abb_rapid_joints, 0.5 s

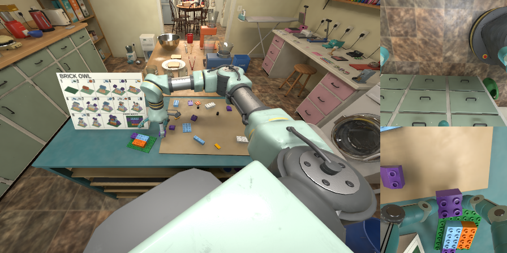R joints 83 31 -91 95 -121 100 102, 501 -125 931, -8 8 -99, -34 93 11, 88, tips 0 -15 146, 24 19 150, -95 55 129. L joints 104 80 -85 118 -128 133 -100, 359 429 1095, 0 0 -100, 0 -100 0, 142, tips 0 82 147, 71 -41 147, -71 -41 147. Torso joints 407. Base. Head -32 50. Camera 91 -39 1438, 54 -34 -77, -53 -85 0
T_ROB_R: MoveAbsJ [83.2,31.2,-91.2,94.5,-121.1,100.2,101.8], vmax, fine, tool0;
T_ROB_R: g_MoveTo 87.7;
T_ROB_R: Set_thumb [0.0,-15.2,145.6];
T_ROB_R: Set_index [23.6,19.3,150.0];
T_ROB_R: Set_middle [-95.3,54.5,129.2];
T_ROB_L: MoveAbsJ [103.9,80.4,-85.4,117.6,-128.0,132.7,-100.1], vmax, fine, tool0;
T_ROB_L: g_MoveTo 142.1;
T_ROB_L: Set_thumb [0.0,82.0,146.6];
T_ROB_L: Set_index [71.1,-41.1,146.5];
T_ROB_L: Set_middle [-71.1,-41.0,146.5];
Set_torso [407.2];
Set_base [0.0,0.0,0.0];
Set_head [-31.9,50.0];

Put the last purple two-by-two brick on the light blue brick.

T_ROB_R: MoveAbsJ [79.4,22.1,-89.0,85.1,-123.3,99.5,114.9], vmax, fine, tool0;
T_ROB_R: g_MoveTo 73.1;
T_ROB_R: Set_thumb [0.0,-5.0,141.3];
T_ROB_R: Set_index [13.0,5.7,145.3];
T_ROB_R: Set_middle [-95.4,54.5,129.1];
T_ROB_L: MoveAbsJ [104.0,80.4,-85.4,117.7,-128.0,132.7,-99.9], vmax, fine, tool0;
Set_base [0.0,0.1,0.0];
Set_head [-31.8,50.0];
